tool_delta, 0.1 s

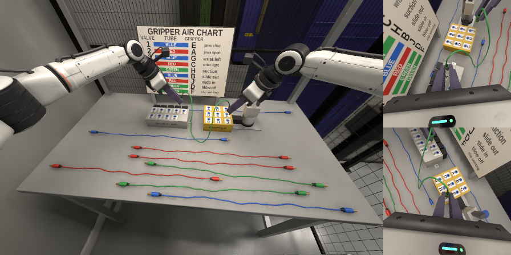R 166 362 445, -32 88 34, 64 -6 76, 13. L -57 364 513, 49 84 23, 37 4 -93, 13. Camera 1358, 0 73 68, 100 0 0

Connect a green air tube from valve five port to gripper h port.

R513491523501514507488 L499494518500515495488
